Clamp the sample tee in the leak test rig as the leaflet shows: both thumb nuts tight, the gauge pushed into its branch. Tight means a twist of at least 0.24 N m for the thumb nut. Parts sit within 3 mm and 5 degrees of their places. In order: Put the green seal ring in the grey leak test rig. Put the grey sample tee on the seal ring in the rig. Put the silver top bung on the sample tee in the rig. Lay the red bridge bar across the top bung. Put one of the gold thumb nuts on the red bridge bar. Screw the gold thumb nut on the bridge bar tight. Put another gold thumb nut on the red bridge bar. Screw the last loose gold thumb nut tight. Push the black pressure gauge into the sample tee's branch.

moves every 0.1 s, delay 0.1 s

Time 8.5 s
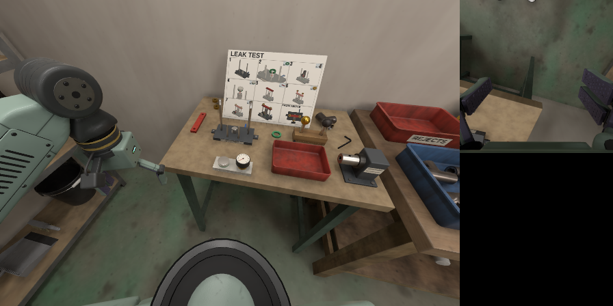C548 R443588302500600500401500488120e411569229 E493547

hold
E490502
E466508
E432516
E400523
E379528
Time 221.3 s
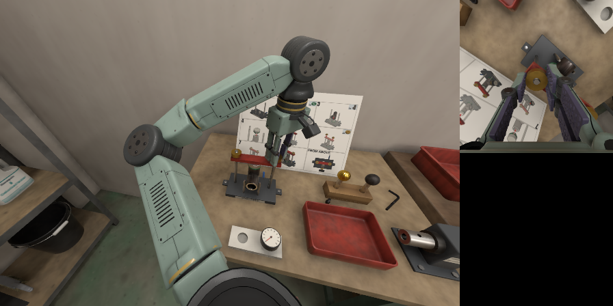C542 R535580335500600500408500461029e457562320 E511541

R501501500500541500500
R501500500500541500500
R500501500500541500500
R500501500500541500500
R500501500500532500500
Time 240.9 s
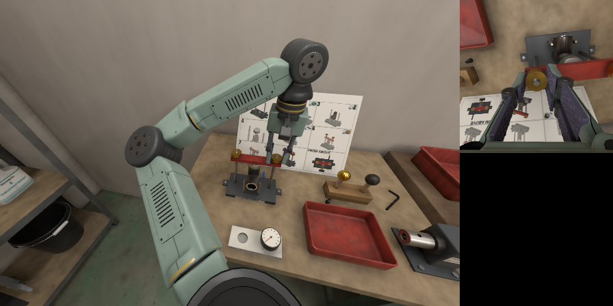C542 R535581335500600500407500536029e457563320 E511541

R501501500500524499500
R501501500500512499500
hold
hold
R501501500500499499514e496494496
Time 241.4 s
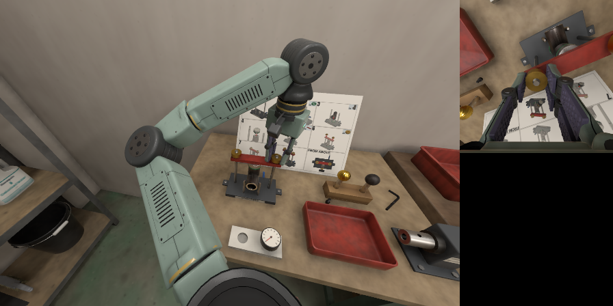C542 R535581335500600500420500561029e458563320 E511541

R501501500500499499511e496494496
R500500500e497499498
hold
R500500500500500500500
hold
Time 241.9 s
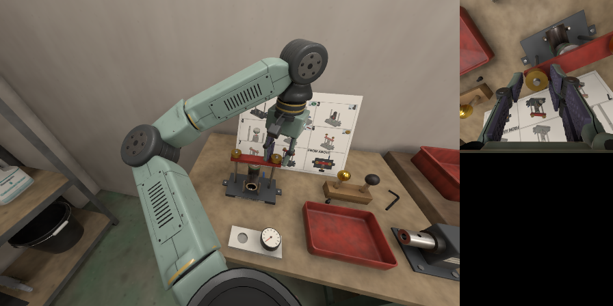C542 R535581335501600500420501560040e456562319 E511541

R500500500
hold
hold
Re498494497
R500499500500497500500e495485492
R499498500501478500500e489462478
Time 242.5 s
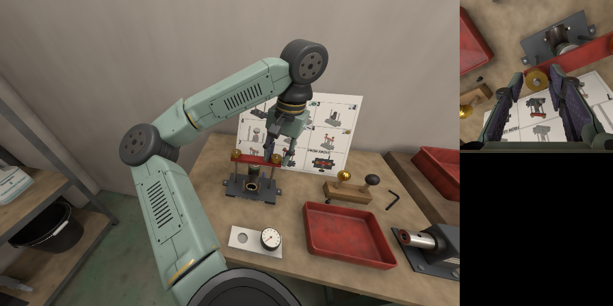C542 R535581335500600500420500560040e456561318 E511541

R499499500501457500500e488455473
R499500500500448500500
R500501500500446499500e497479486
R500500500500445499500
R500499500500446499500e499486490
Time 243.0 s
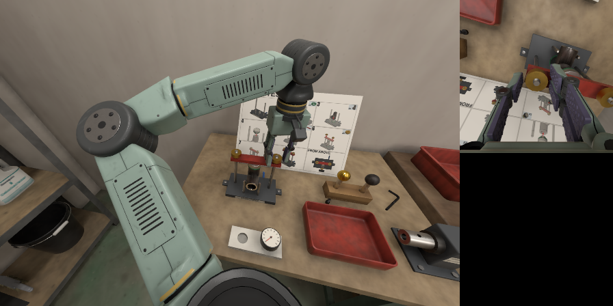C542 R535581335500600501401500484040e452544308 E511541

R500499500500446500500e500493495
R500501500500446500500e500502501
R500501500500445500500e499499499
R500500500500446499500e499500500
R500500500500445500500e499502501
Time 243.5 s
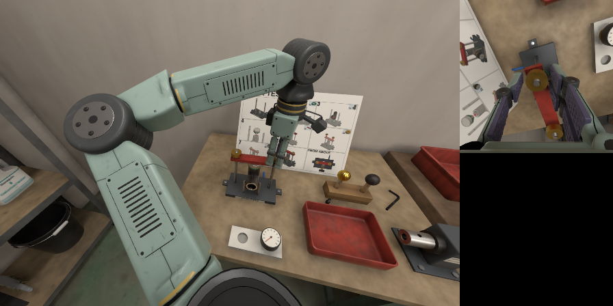C542 R535581335499600500461500408040e452540306 E511541

R500500500500445500500e500499499
R500500500500445500500e500499499
R500499500500445500500e499502501
R500500500500447500500e500501501
R500500500500446500500e499501500
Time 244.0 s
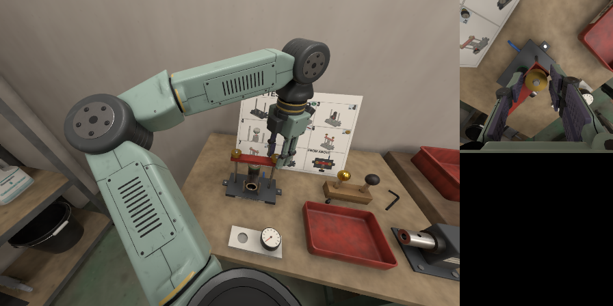C542 R535581335500600500556500417040e452540306 E511541

R500500500500444500500e499501500
R500500500500446500500e499500500
R500500500500446500500e500500500
R500500500500446500500e500500500
R500500500500445500500e500499499
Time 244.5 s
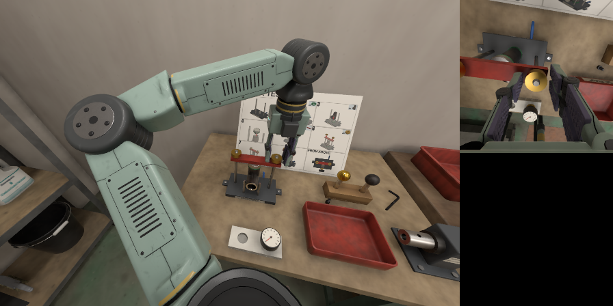C542 R535581335500600500600500502040e452540306 E511541

R500500500500445500500e500499499
R500500500500445500500e500500500
R500500500500449500500e500497498
R500500500500468500500
R500500500500487500500
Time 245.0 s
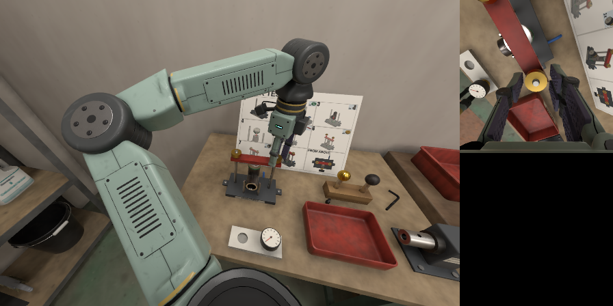C542 R535581335500600500557500582040e452540305 E511541

hold
hold
R500500500500501500460
hold
hold
hold
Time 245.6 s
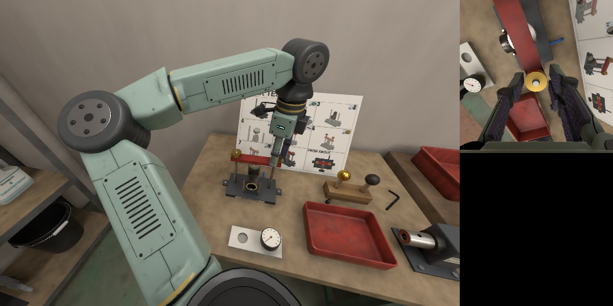C542 R535581335500600500553500585035e452539305 E511541

hold
hold
hold
hold
R501500500501506500500
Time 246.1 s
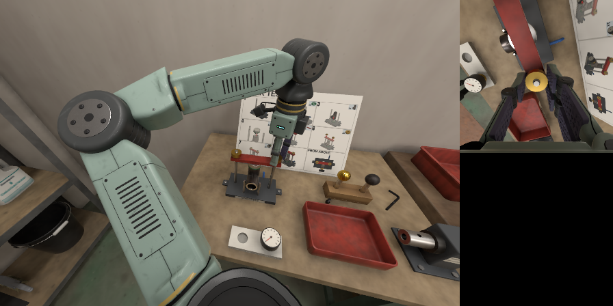C542 R535581335500600500553500585029e452539305 E511541

R501500500501513500500
R501500500500516500500
R501500500500517500500e500512508
R501500500500517500500
R501500500500517500500
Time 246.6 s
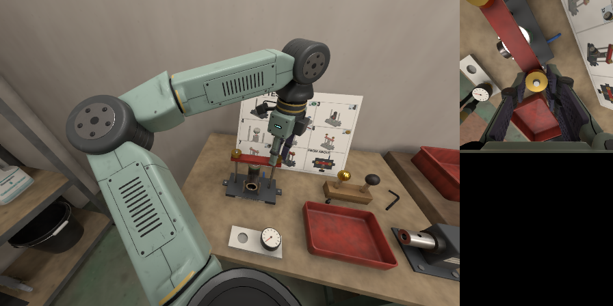C542 R535581335500600500569500572029e452542307 E511541

R501500500500517500500
R501500500500517500500
R501500500500517500500
R501500500500517500500
R501500500500516500500
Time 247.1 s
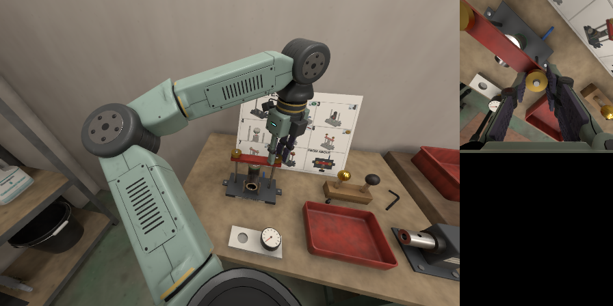C542 R535581335500600500588500548029e453546310 E511541

R501500500500516500500
R501499500500517500500
R501499500500517500500e500502501
R500499500500517500500e499495497
R500499500500517500500
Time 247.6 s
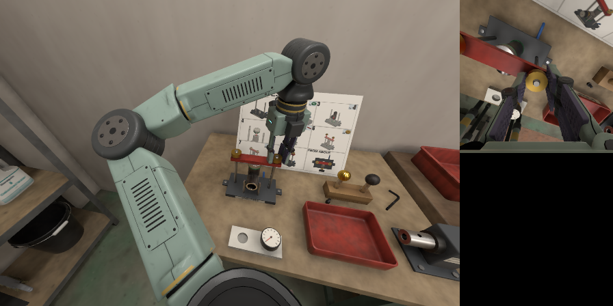C542 R535581335500600501598500520029e453549312 E511541

R500499500500516500500
R500499500500516500500
R500500500500517500500e500498499
R500500500500517500500e499491495
R500500500500516500500
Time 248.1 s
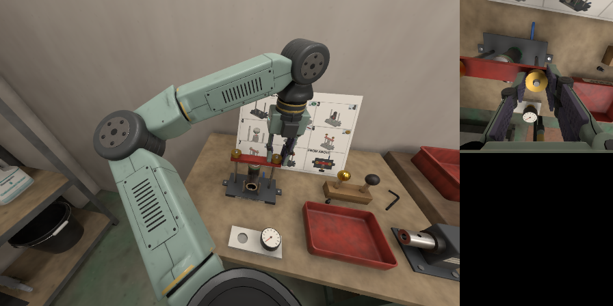C542 R535581335500600501599500490029e453550312 E511541

R500500500500516500500
R500500500500516500500
R500499500500516500500e500498499
R500499500500516500500e499491494
R500499500500516500500
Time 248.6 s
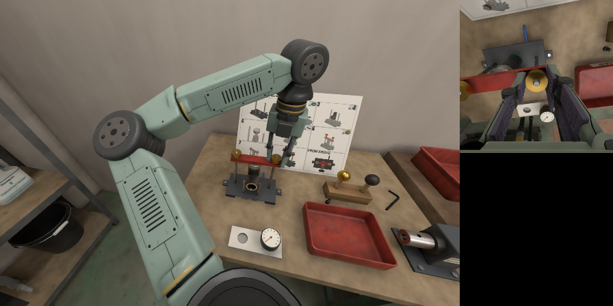C542 R535581335500600501592500461029e453550312 E511541

R500499500500516500500
R500499500500517500500
R500499500500517500500e500497499
R500499500500516500500e499490494
R500499500500516500500
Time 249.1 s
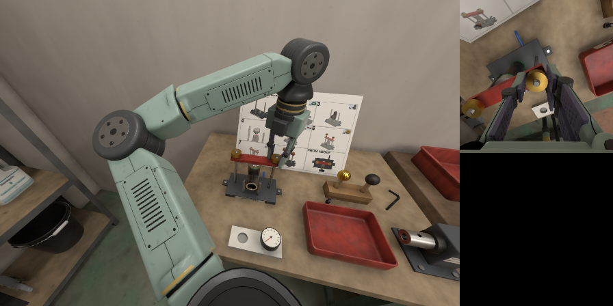C542 R535581335500600500576500435029e453549311 E511541

R500499500500516500500
R500499500500516500500
R499499500500516500500
R499499500500516500500e500497499
R499499500500516500500e499490495
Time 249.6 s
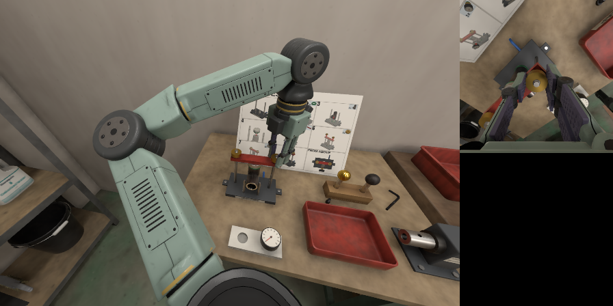C542 R535581335500600500554500416029e453550312 E511541

R499499500500516500500
R499499500500516500500
R499499500500516501500
R499499500500516501500e500497498
R499499501500516500500e499490494
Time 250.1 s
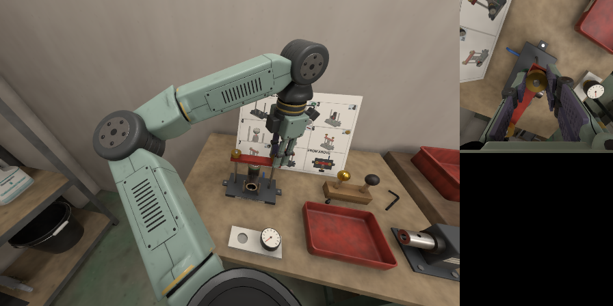C542 R535581335500600500526500404029e453551312 E511541

R499499501500516500500
R499499501500516500500
R499499501500516500500
R499499501500516500500e500497498
R499499501500516500500e499490494
